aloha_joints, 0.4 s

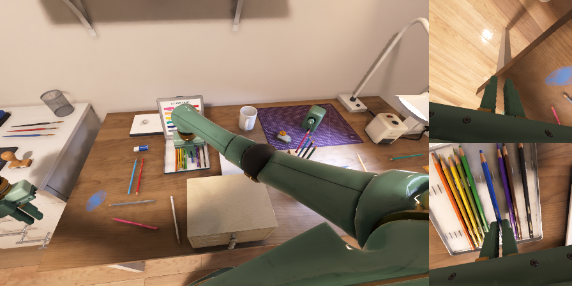R joints 54 -1 -35 48 59 -109 75, 569 -103 39, 0 0 -100, -24 -97 0, 6. L joints 68 46 -76 56 116 -104 54, 498 420 71, -24 -6 -97, 24 -97 0, 12. Torso joints 343. Base. Head -22 50. Camera 135 -29 625, 59 -24 -77, -38 -93 0
[1.179, 0.805, -1.324, 0.973, 2.017, -1.811, 0.951, 0.11, 0.936, -0.019, -0.618, 0.833, 1.032, -1.896, 1.310, 0.06, 0.343, 0.000, 0.000, 0.000, -0.387, 0.873]

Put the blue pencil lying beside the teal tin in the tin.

[1.179, 0.805, -1.324, 0.973, 2.017, -1.811, 0.950, 0.11, 0.938, -0.029, -0.635, 0.767, 1.000, -1.814, 1.263, 0.19, 0.343, 0.000, 0.000, 0.000, -0.387, 0.873]
